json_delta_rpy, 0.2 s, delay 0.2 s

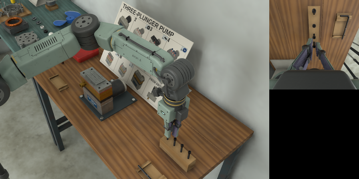R 659 -388 97, 0 0 -100, -100 -6 0, 9. Base. Camera 246 -791 826, 41 60 -69, 82 -57 -1

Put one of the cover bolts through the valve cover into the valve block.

{"arm": {"position": {"x": 0.6, "y": 0.8, "z": 21.4}, "grip": 0.05}}
